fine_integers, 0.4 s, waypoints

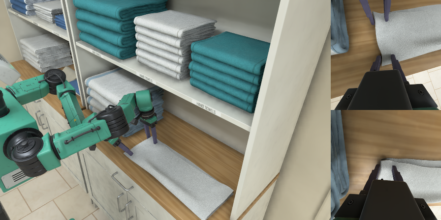R 580 -135 17, 7 -10 -99, 0 -99 10, 36. L 447 -123 18, 51 -20 -84, -17 -98 13, 30. Camera -37 -865 810, 58 60 -55, 72 -69 0
57980,-13479,1724,30347,111,1067,3599,44742,-12285,1796,28525,-1978,8089,2985

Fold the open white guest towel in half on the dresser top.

58139,-14776,1324,29620,36,961,1753,44614,-13298,1596,28015,-1796,7765,1075
